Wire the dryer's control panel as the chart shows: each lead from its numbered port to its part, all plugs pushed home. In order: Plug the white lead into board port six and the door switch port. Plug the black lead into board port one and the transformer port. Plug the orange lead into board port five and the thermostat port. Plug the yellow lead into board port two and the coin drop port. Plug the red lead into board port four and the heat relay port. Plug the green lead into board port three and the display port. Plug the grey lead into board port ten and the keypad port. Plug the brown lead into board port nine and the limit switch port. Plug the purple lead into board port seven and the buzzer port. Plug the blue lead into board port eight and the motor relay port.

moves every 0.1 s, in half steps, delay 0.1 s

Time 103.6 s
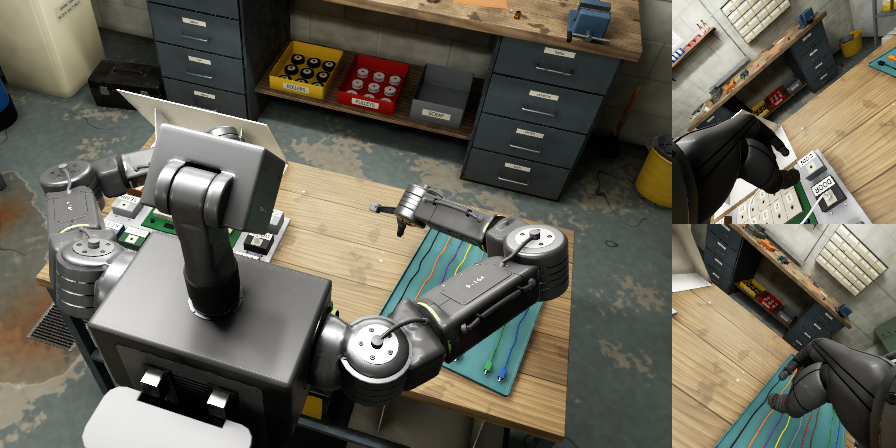C548 R553746468492600503529500596011t513523604i513556605m506537563r492533556l482533550e585673387 L471739493509600497471500404011t512478604i513444605m505464563r492466556l482467550e388697441

B491433499
B491432499
B492432500
B492432500
B492433500
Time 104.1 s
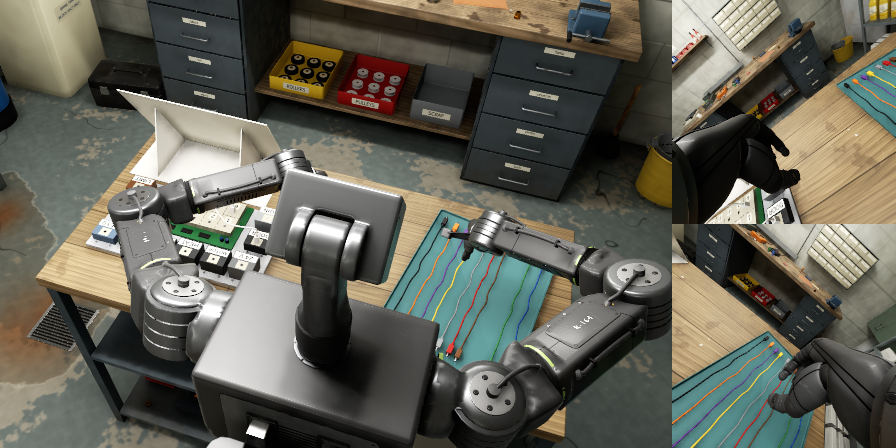C548 R587746452492600503529500596011t513523604i513556605m506537563r492533556l482533550e619673371 L506738477508600497471500404011t512478604i513444605m505464563r492466556l482467550e422697425

B492435500
B492438500
B492440499
B493443499
B493446500
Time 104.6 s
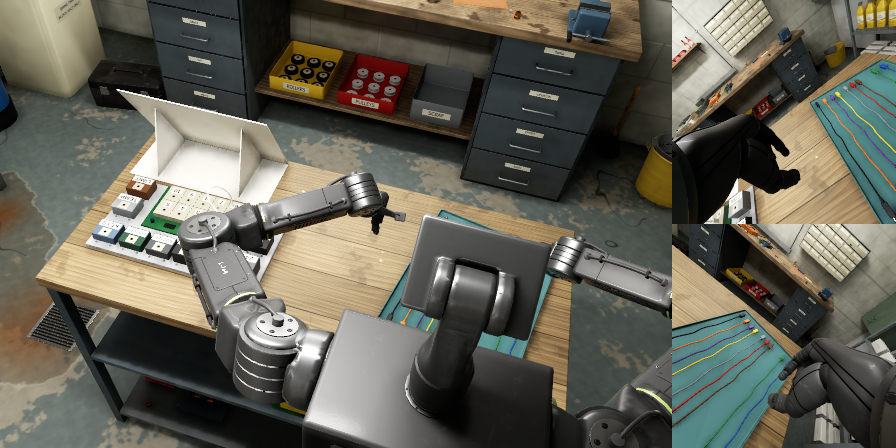C548 R619746437492600503530500596011t513523604i513556605m506537563r492533556l482533550e652673356 L538738463508600497471500404011t512478604i513444605m505464563r492466556l482467550e455697411

B494451500
B494455500
B495460500
B496465500
B496470500
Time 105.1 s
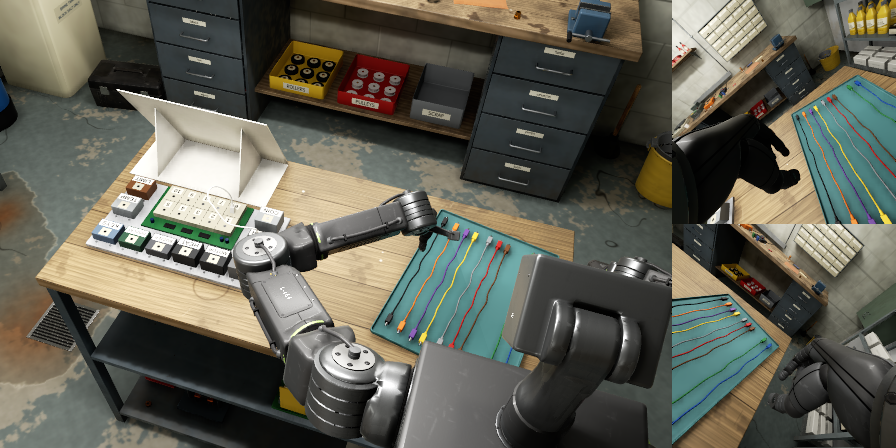C548 R642746427491600503530500596011t513523604i513556605m506537563r492533556l482533550e676673345 L561738452508600497471500404011t512478604i513444605m505464563r492466556l482467550e479697400

B497476500
B498482500
B498488500
B499494500
B500497502
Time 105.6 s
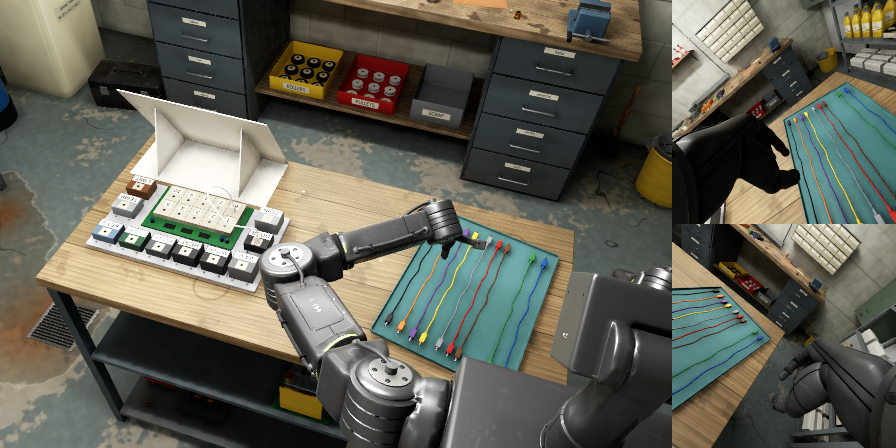C548 R652746423491600503530500596011t513523604i513556605m506537563r492533556l482533550e687673340 L571738448508600497471500404011t512478604i513444605m505464563r492466556l482467550e490697395

B500493507
B499486513
B498479520
B498473527
B498466534
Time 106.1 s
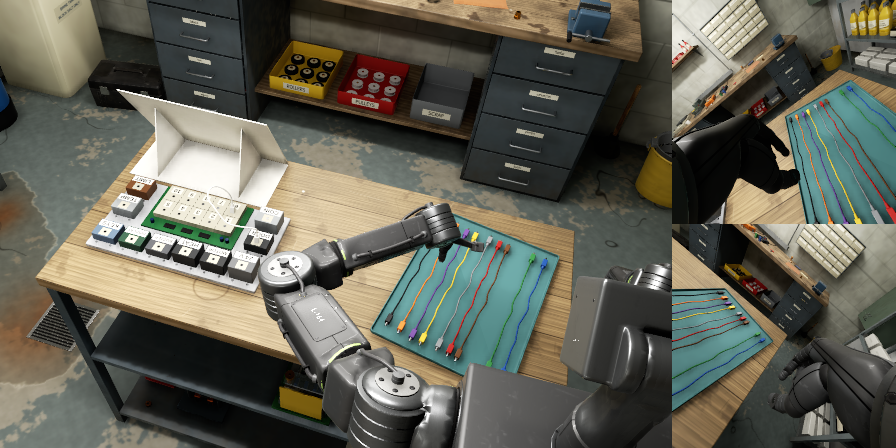C548 R651746424492600502525500597011t513523604i513556605m506537563r492533556l482533550e691673342 L569739446509600497475500403011t512478604i513444605m505464563r492466556l482467550e492697390

B498460540
B498455545
B498450549
B498446554
B498442558
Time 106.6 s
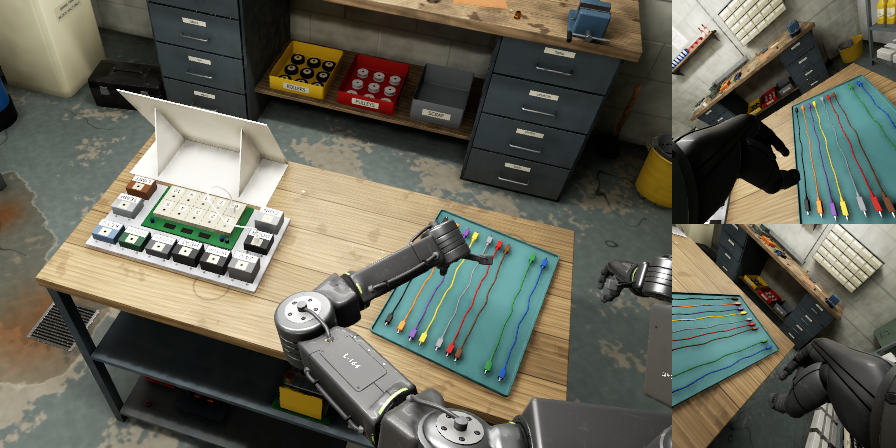C548 R652746429492600501508500600011t513523604i513556605m506537563r492533556l482533550e703673354 L567739436509600499492500400011t512478604i513444605m505464563r492466556l482467550e500697370

B498439561
B498436563
B499434565
B499434566
B498434566
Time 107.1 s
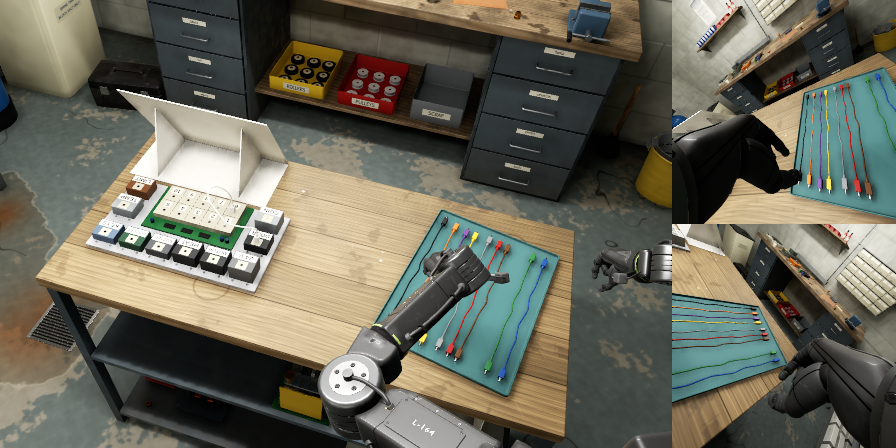C548 R652745436491600499485500599011t513523604i513556605m506537563r492533556l482533550e719673375 L568738423509600501516500401011t512478604i513444605m505464563r492466556l482467550e517697343

B498434565
B498435564
B498437563
B498440560
B498443556
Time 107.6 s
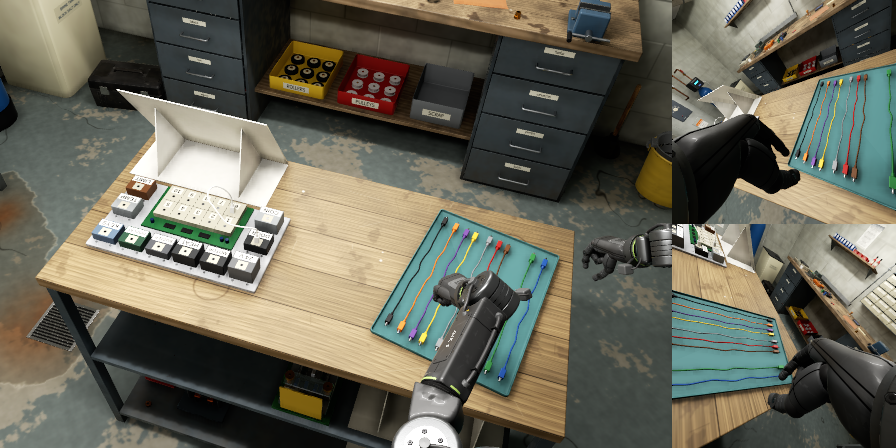C548 R650746443492600497461500592011t513523604i513556605m506537563r492533556l482533550e729673401 L571738410508600503539500408011t512478604i513444605m505464563r492466556l482467550e541697320

B498447552
B498452548
B499457543
B499463537
B498469531
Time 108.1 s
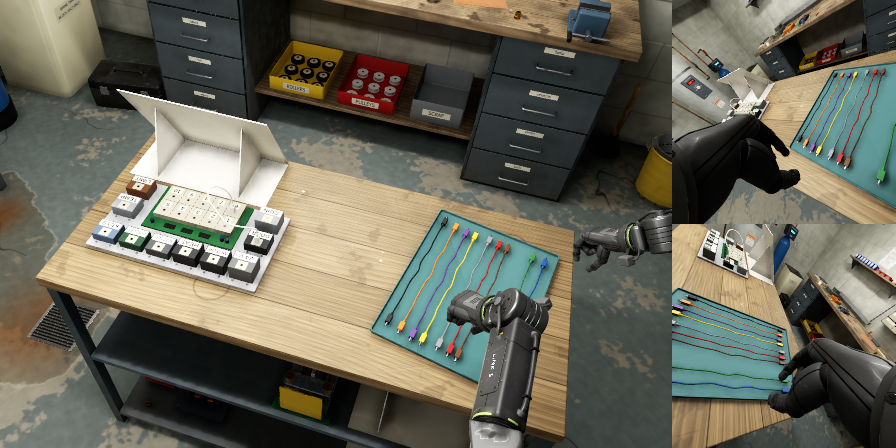C548 R647746448493600495445500583011t513523604i513556605m506537563r492533556l482533550e733673422 L576738401507600505556500417011t512478604i513444605m505464563r492466556l482467550e564697306

B498475525
B499482518
B499489511
B500495505
B502494506
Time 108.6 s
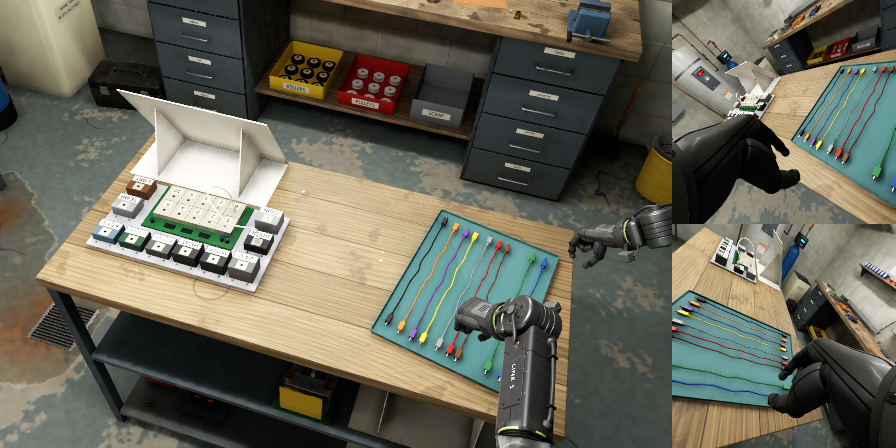C548 R645746450493600495439500579011t513523604i513556605m506537563r492533556l482533550e733673431 L578738398507600505561500421011t512478604i513444605m505464563r492466556l482467550e575697302

B507485512
B512474522
B518464530
B522456537
B525449543
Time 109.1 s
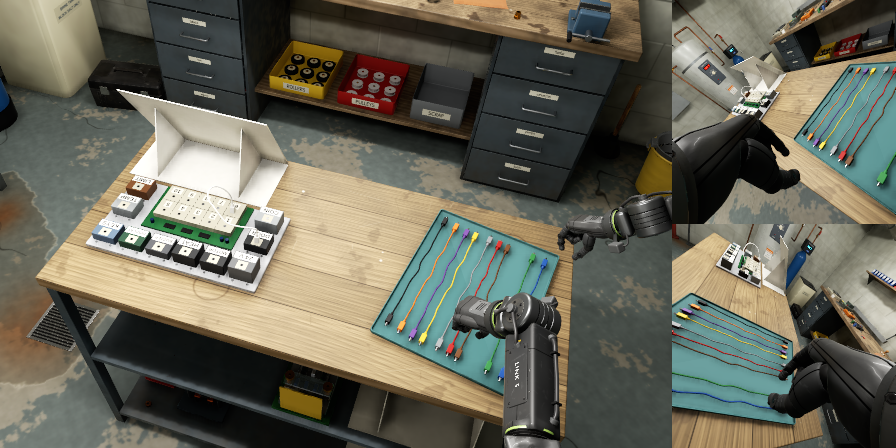C548 R640745457494600495433500574011t513523604i513556605m506537563r492533556l482533550e730673444 L577738401507600506567500426011t512478604i513444605m505464563r492466556l482467550e581697305

B527445547
B529443549
B529443549
B528445547
B526449543
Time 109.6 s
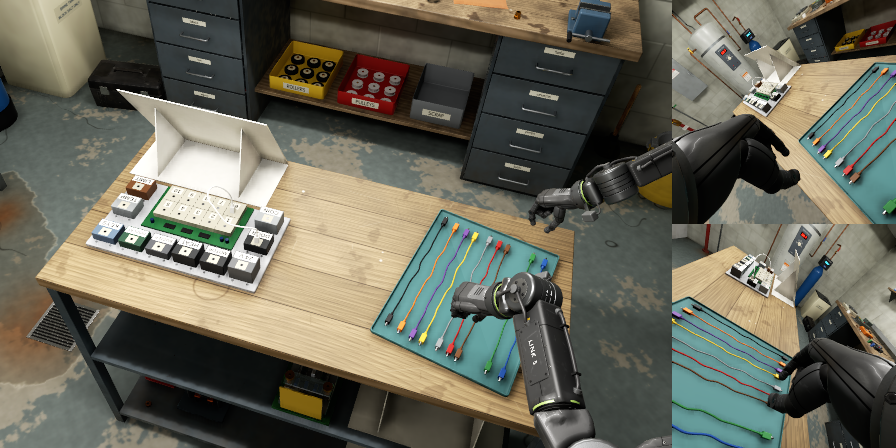C548 R628746476495600493421500561011t513523604i513556605m506537563r492533556l482533550e719673477 L576738409506600507579500439011t512478604i513444605m505464563r492466556l482467550e597697314

B523454538
B518462532
B513472524
B508482515
B505492507
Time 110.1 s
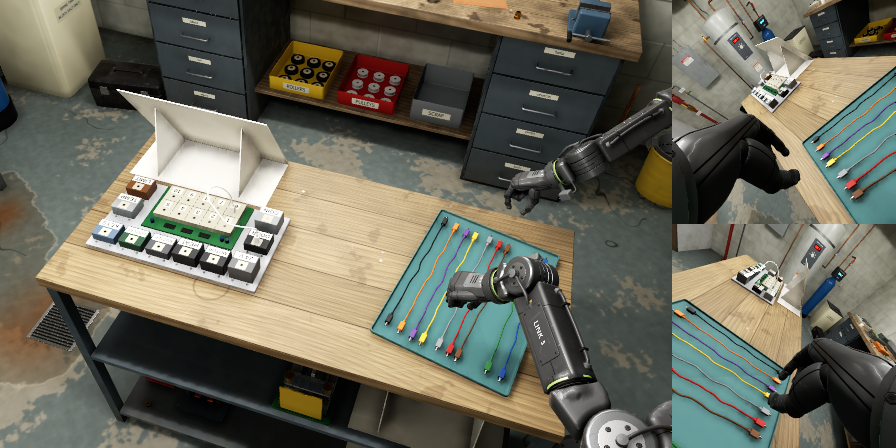C548 R618746488495600492414500551011t513523604i513556605m506537563r492533556l482533550e707673502 L574739415505600507586500449011t512478604i513444605m505464563r492466556l482467550e607697323

B508494503
B517487503
B528478505
B536472506
B539470506
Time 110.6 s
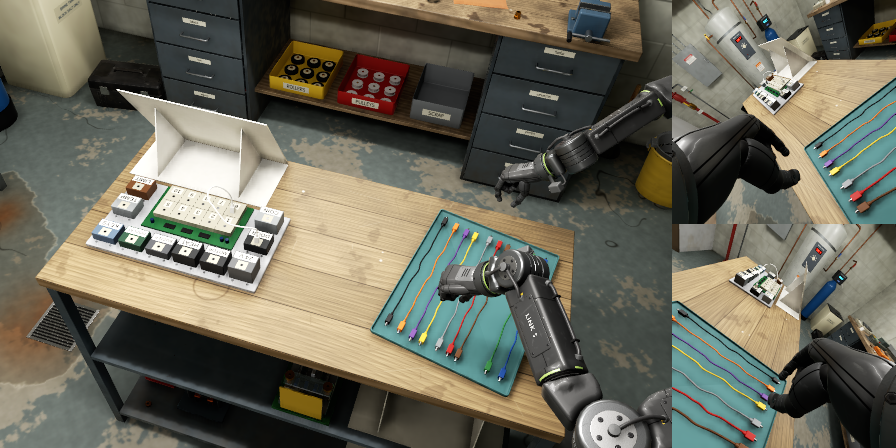C548 R612745495495600493413499549011t513523604i513556605m506537563r492533556l482533550e701673511 L570738421504600508587500451011t512478604i513444605m505464563r492466556l482467550e605697331

B535473506
B527480505
B515489503
hold
hold
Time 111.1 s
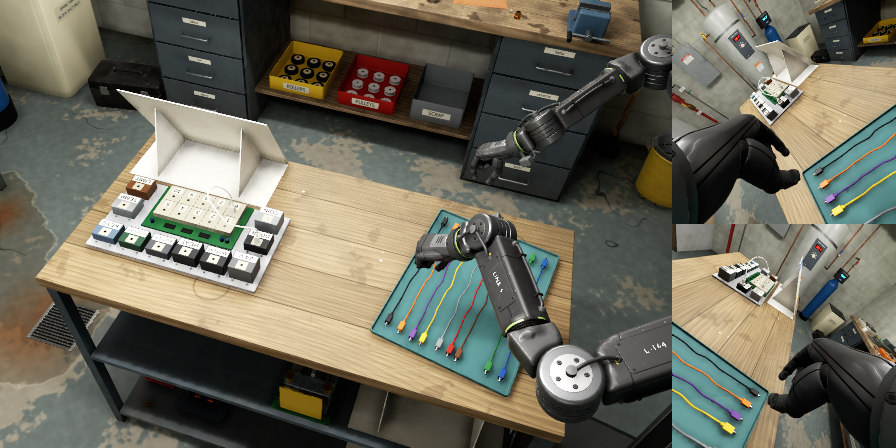C548 R602746512496600492412500548011t513523604i513556605m506537563r492533556l482533550e691673530 L561739438505600507588500453011t512478604i513444605m505464563r492466556l482467550e598697347

hold
hold
hold
hold
hold
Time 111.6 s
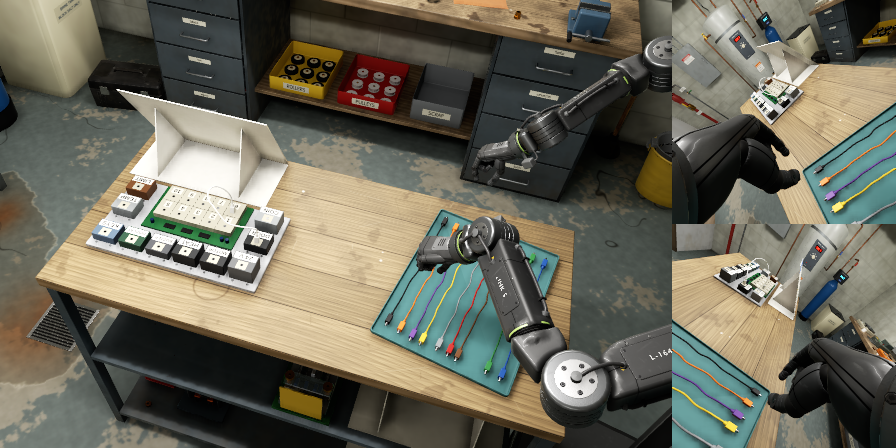C548 R603746511496600492412500548011t513523604i513556605m506537563r492533556l482533550e691673530 L562739437505600508588500452011t512478604i513444605m505464563r492466556l482467550e598697348

hold
hold
hold
hold
hold
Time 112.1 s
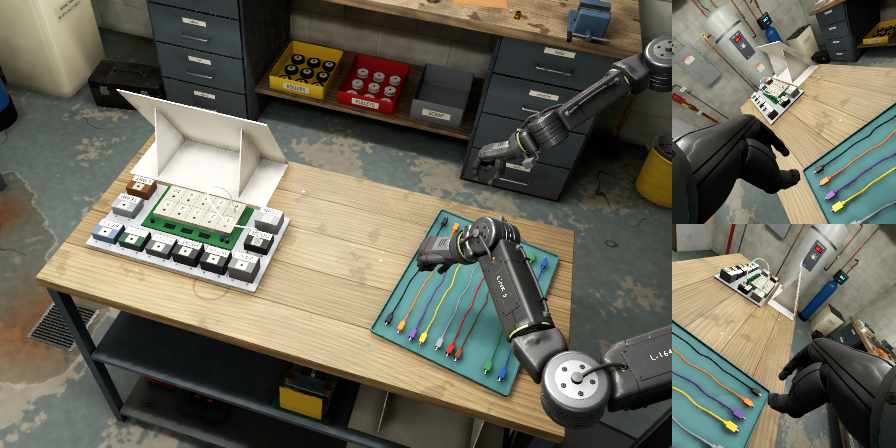C548 R603745511496600493412500548011t513523604i513556605m506537563r492533556l482533550e691673530 L562738436504600508588500452011t512478604i513444605m505464563r492466556l482467550e598697347

R502502499 L502502499
R504512498e497514499 L504512498e499514503
R504528498e497532499 L504528498e499532503
R504546498e497550499 L504546498e499548503
R502562499e495562498 L502562499e500560504
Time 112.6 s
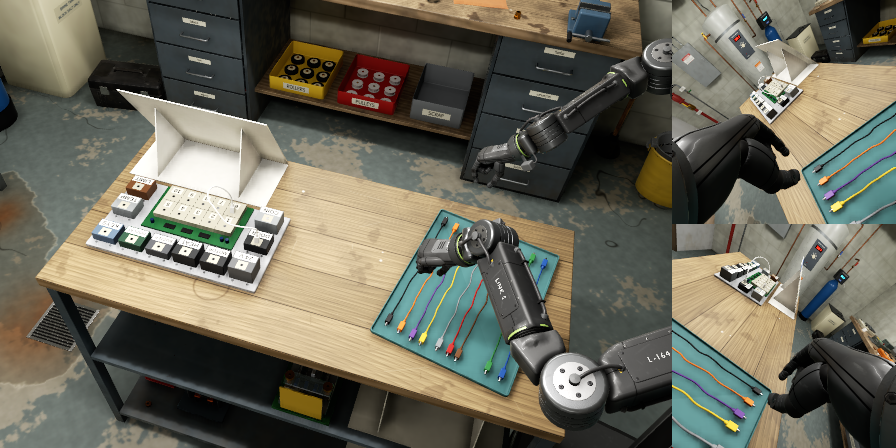C548 R603748511496600492412500548011t513523604i513556605m506537563r492533556l482533550e691675530 L562741436504600508588500452011t512478604i513444605m505464563r492466556l482467550e598699347

R500568500e495566498 L500568500e502564504
R502562499e495560498 L502562499e500560504
R502558499e496558497 L502558499e499558503
R504556498e497558499 L504556498e499558503
R504556498e497560499 L504556498e499558503
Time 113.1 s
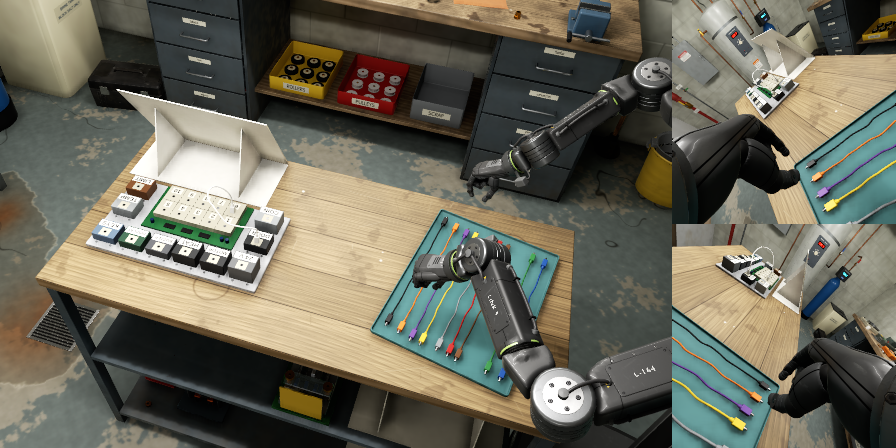C548 R603761511496600492412500548011t513523604i513556605m506537563r492533556l482533550e690686530 L562754437504600508588500452011t512478604i513444605m505464563r492466556l482467550e599711347

R502556499e497560499 L502556499e499558503
R502556499e497558499 L502556499e499558503
R502550499e497554499 L502548499e499556503
R502536499e500544500 L502536499e497546504
hold
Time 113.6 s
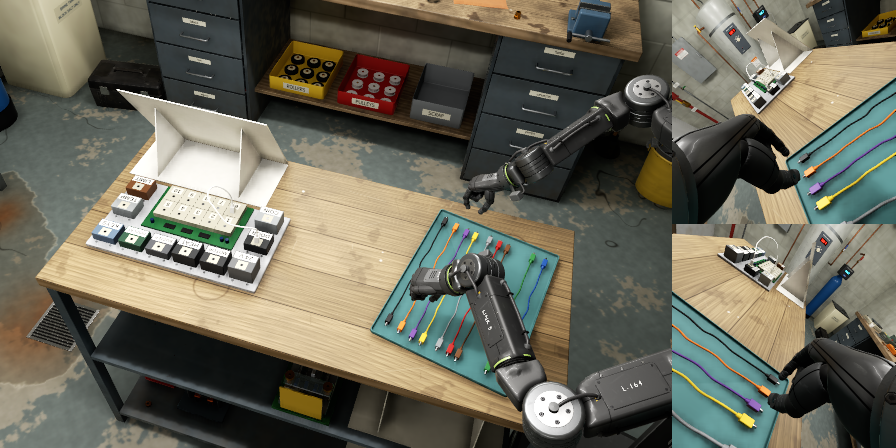C548 R603772511496600492412500548011t513523604i513556605m506537563r492533556l482533550e690698530 L562765437504600508588500452011t512478604i513444605m505464563r492466556l482467550e599722347

hold
hold
hold
R500500500504500498500 L500502500498500501500
R496502502505500497500 L497506504495500503500
R491504505512500493500 L492510507488500507500
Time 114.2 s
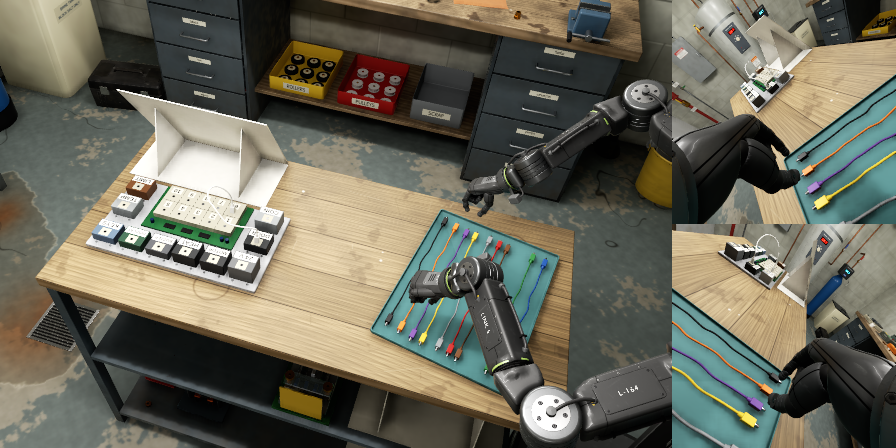C548 R603774511496600493412500548011t513523604i513556605m506537563r492533556l482533550e691701530 L562767437504600508588500452011t512478604i513444605m505464563r492466556l482467550e598725348

R484508509519500489500 L485516510481500511500
R477512513528500485500 L479524516472500515500
R473516517535500481500 L472534520465498519500e487494571
R468516520540500481500 L469536522460498522500e486484583
R466516521543500479500 L469536522458498523500e487476589
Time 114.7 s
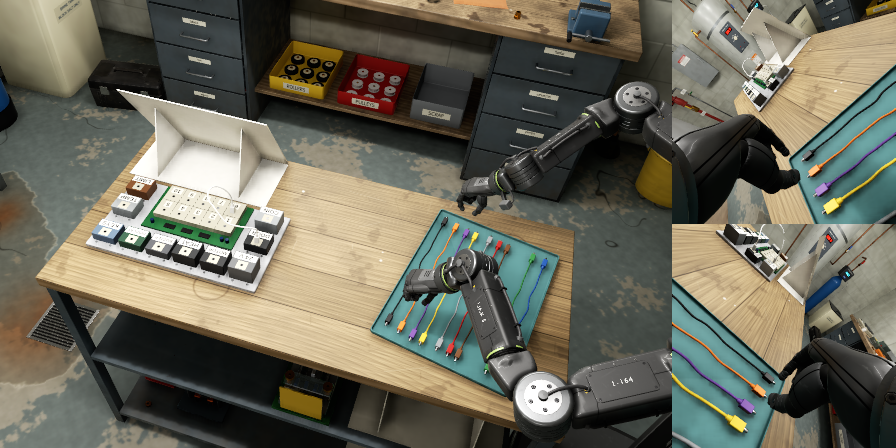C548 R600776514504600506412500548011t513523604i513556605m506537563r492533556l482533550e683701526 L558771439497600494588499453011t512478604i513444605m505464563r492466556l482467550e597726355

R466518521543500479500 L469534522458500523500e491472592
R466520521545500478500 L469534522458500523500e497474598
R468522520545498478500 L469536522458500523500e501478602
R469528519545498478500 L470540521457500526500e510486606
R475538513543500479500 L477550517457500526500e519496608
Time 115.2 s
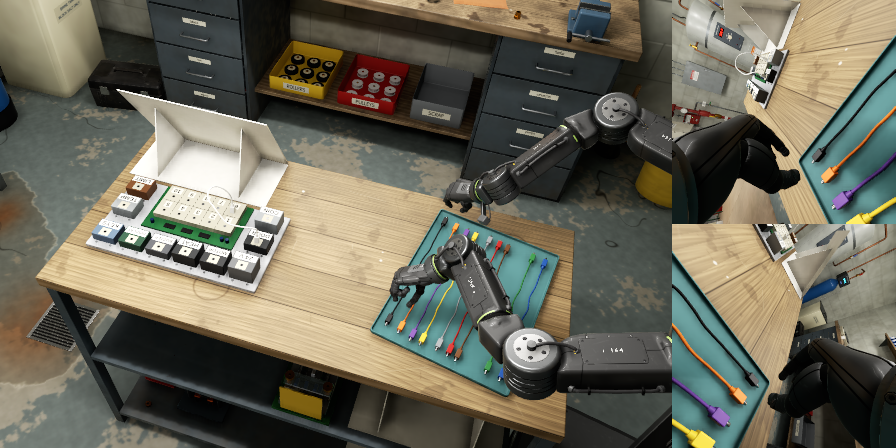C548 R593780519519592534412500548011t513523604i513556605m506537563r492533556l482533550e669702516 L551778442483592466588499453011t512478604i513444605m505464563r492466556l482467550e595721373

R482548508543500479500 L484558513459500525500e527508608
R489554501538500482500e454572434 L493558508464500522500e532516596
R496552497533500484500e466572441 L499552507469500519500e534524582
R501542497525500487500 L503540505477500513500
R503530496518498490500 L505528504484500509500
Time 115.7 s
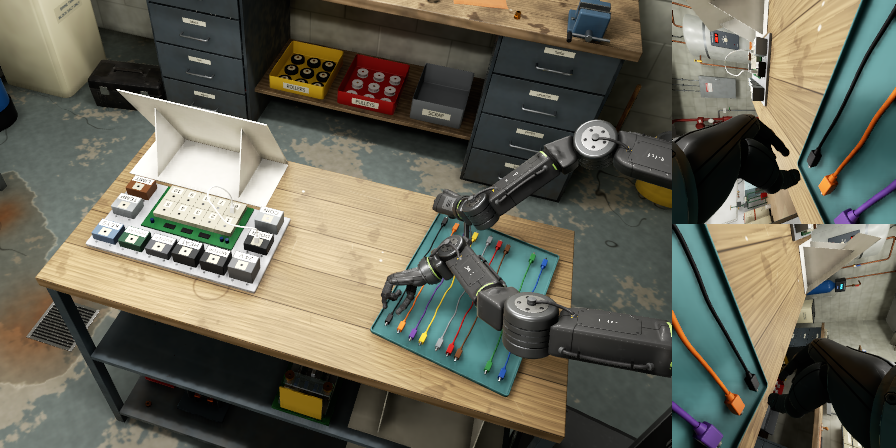C548 R589788522531576557412500548011t513523604i513556605m506537563r492533556l482533550e658712503 L547789444471576443589500454011t512478604i513444605m505464563r492466556l482467550e600722392

hold
hold
R502502499 L504502498
hold
R502500499
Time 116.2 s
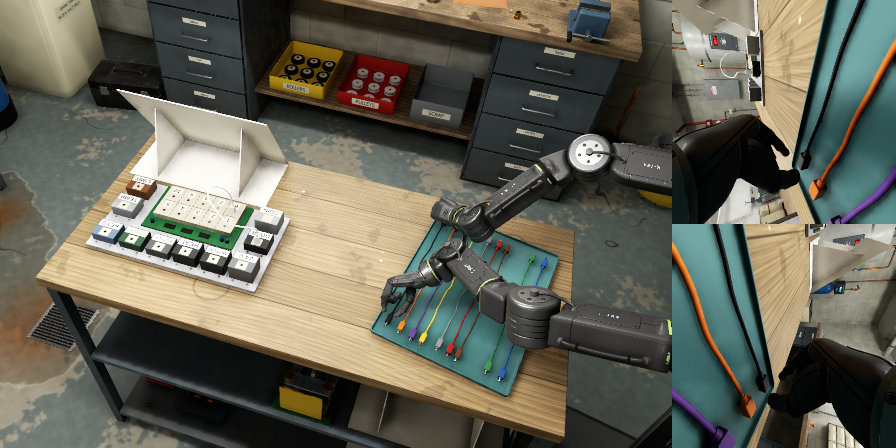C548 R589792522533571563412500547011t513523604i513556605m506537563r492533556l482533550e656717499 L547792444468571437589500454011t512478604i513444605m505464563r492466556l482467550e602724397

hold
hold
R504502498 L503502496
R505504497 L503504496
R505508497 L503508496498500501500
R505510497 L503508496
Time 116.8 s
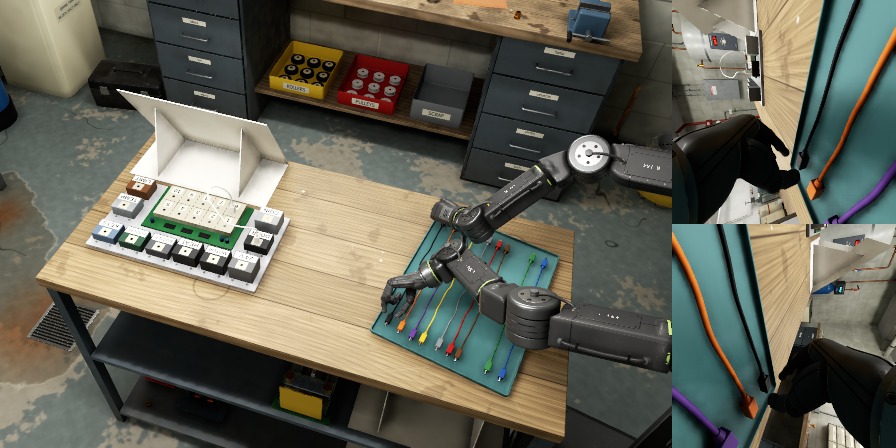C548 R589793522533571563412500547011t513523604i513556605m506537563r492533556l482533550e656717499 L547793444468571437589500454011t512478604i513444605m505464563r492466556l482467550e602725397

R506512499 L503510496
R506512499e503522496 L501510497
R505514497 L501512497
R504514498 L501512497
R504514498 L503512496
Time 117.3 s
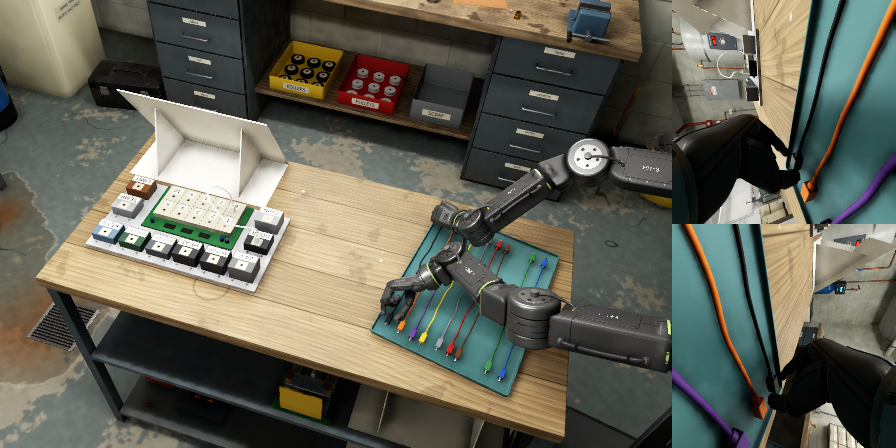C548 R590795522533570563412500547011t513523604i513556605m506537563r492533556l482533550e657719499 L547796444468570437589500454011t512478604i513444605m505464563r492466556l482467550e603726398

R504512498 L501510497
R504510498 L502510499
R502506499
hold
hold
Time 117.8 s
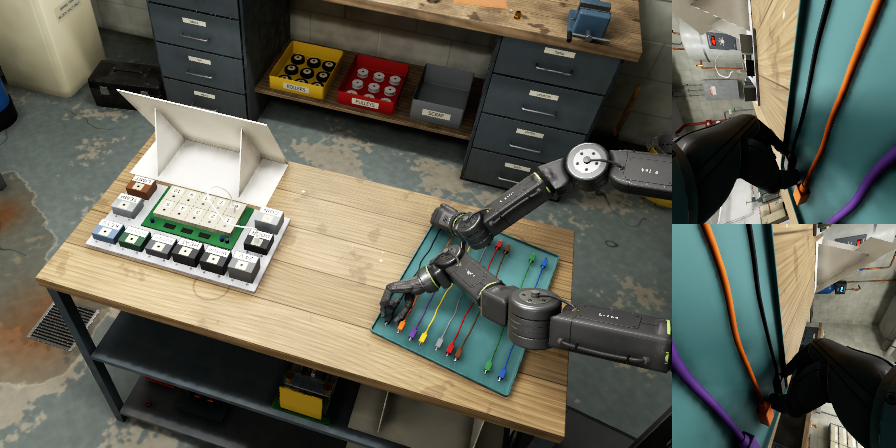C548 R590798521533570563412500547011t512523604i513556605m506537563r492533556l482533550e657722498 L547798444468570437589500454011t512478604i513445605m505464563r492466556l482467550e604728398

R502500499 L502498499i500499500
hold
Li500498500
Rt501500501
Li500498501
hold
Rt501502500 Lt500499500
Rt501506500i500496500 L502500499t500495500i500505500
Li500506500
Rt501507499i501495500 Lt500496500i500507500
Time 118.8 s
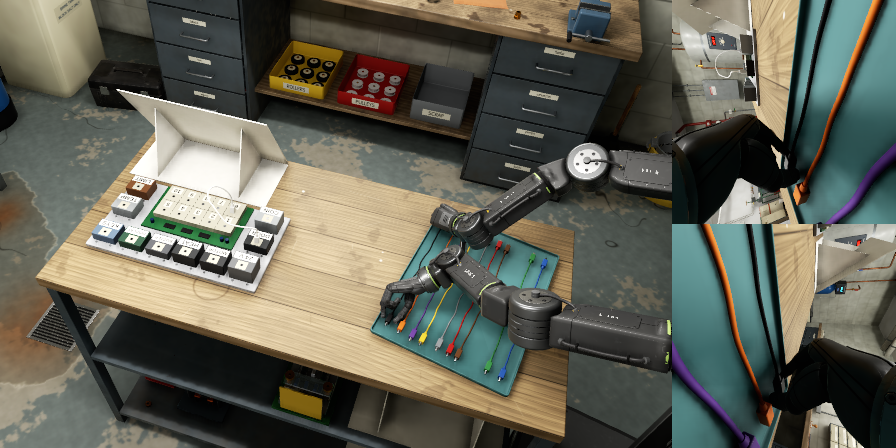C548 R590798521533570563412500547008t512525605i512555605m506536563r492533556l482533550e657722498 L547798444468570437589500454008t512475604i513446606m505464563r492466556l482467550e604728399

Rt501507500i501494500 Lt500496500i501507499
Ri501494500 Lt500496500i501508499
Ri501493500 Lt500499500
Rt501505498i501493498m500500499l500500499 Lt501495498i502509497m500500499r500500499l500500499
Rt501510495i502487495m500500498r500500498l500500498 Lt501489496i502514495m500500497r500500497l500500498
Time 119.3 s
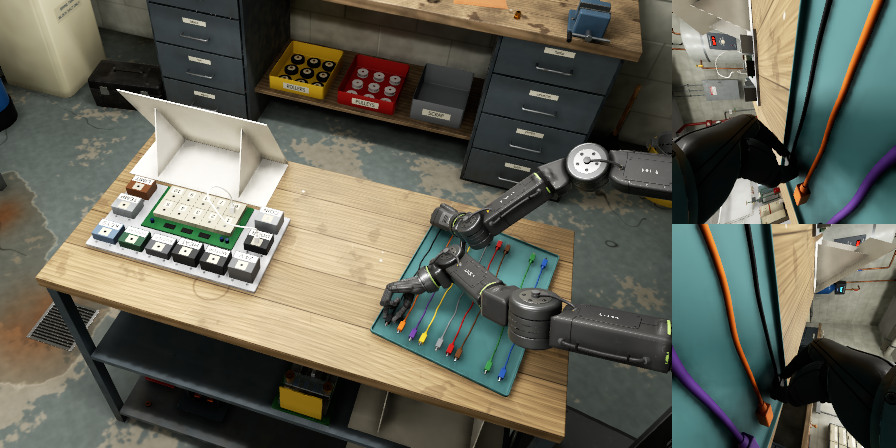C548 R590797521533570563412500547001t512531605i513552607m506536563r492533556l482533550e657722498 L547798444467570437589500454003t512473605i513451606m505464563r492466556l482467550e604728399

Rt502515493i503483492m500500497 Lt502484494i503516493
Ri503483493r500500497l501500498 Lm500500497l501500498
Rt502515495m500500497l501501498 Li503516494m500500497r500500498l501500498
Ri503484494r500500498 Lr500500498
Rm500500497r500500498l500500498 Lm500500497r500500498l500500498
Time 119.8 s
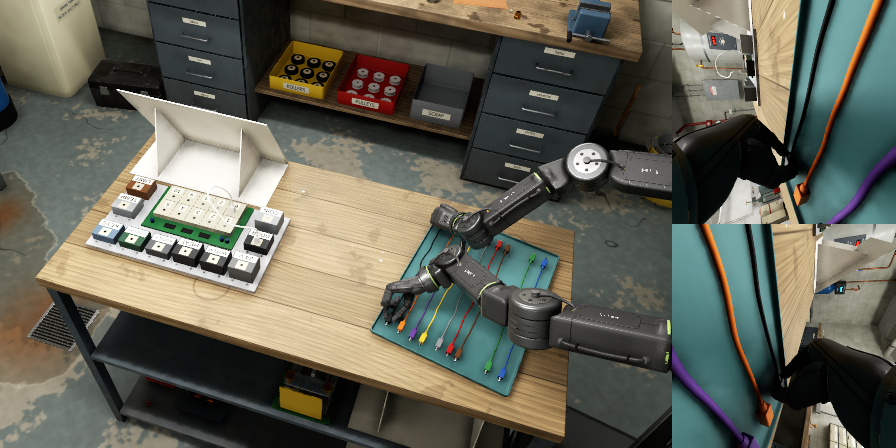C548 R590797521533570563412500547000t512532604i513551605m506537559r492533552l483533547e657722498 L547797444467570437589500454001t513471604i514452606m505464558r492466552l483467547e604728399

hold
Rm500500497r500500498l500500498 Lm500500497r500500498l500500498
hold
Rm500500498r500500498l500501498
Lm500499498r500499498l500499499
Rm500501498r500501498
R502496499498500501500 L502498499502500499500
R501492497495500503500 L502494499505500497500
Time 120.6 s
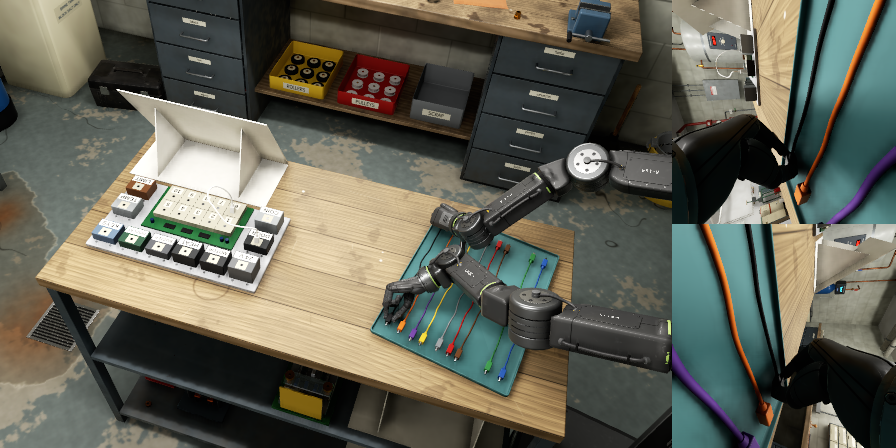C548 R590797521533570563412500547000t512532604i513551605m506537554r492534548l482534544e657722498 L547797444467570437589500454001t513471604i514452606m506463553r492466548l482466544e604728399

R501480497489500506500 L503484501511500494500
R501466497482500510500t502512496i502487496r499501499l500501499 L505470502516500491500t502486496r500499499l500499499
R503454494475500513500t501507498i501491498 L505454502523500487500t502491498i500511496
R508444489468500517500i500492498m500500501r500501500 L507446501531500485500t502494498i500508497
R512444484463500520500t501508497i500490497r500501501l500500501 L508444502534500483500t502492498m500500501
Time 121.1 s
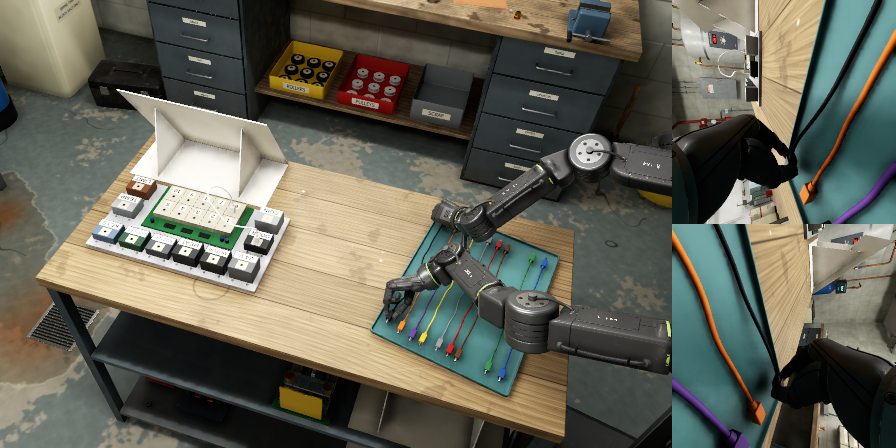C548 R589794521530577557412500547000t513531605i514551606m506538553r491535547l482535543e659718503 L547794445470576442589500454002t513472604i514452606m506462553r492465547l482465543e601725394

R517446481460502522500t501510496i501489496 L510448501537500480500t502489497i502510497r499499500
R520452478457502521500t502512496i502488496r500501500 L512454500537500480500t502488496i502511496
R521456477457500521500t502513495i502486495m500500499l500500499e553470555 L513460499539500479500t501487496i502513495
R522460474457500521500t502515495i503485495e556474552 L513464499539500479500t501486495i502515494m500500499e485482440
R522462474458500523500t502516494i503484494r500500499e557480546 L516466500539500479500t501485495i502516494e489484442
